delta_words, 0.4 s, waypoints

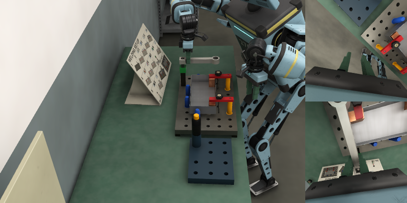R 110 971 1677, 0 100 0, -11 0 -99, 17. L 344 928 1288, 0 100 0, -39 0 92, 31. Base. Camera 1165, -4 59 81, 100 7 0

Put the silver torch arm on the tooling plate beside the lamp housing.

R left 1 down 12 tipaway 0 close 9 L right 0 B500500500
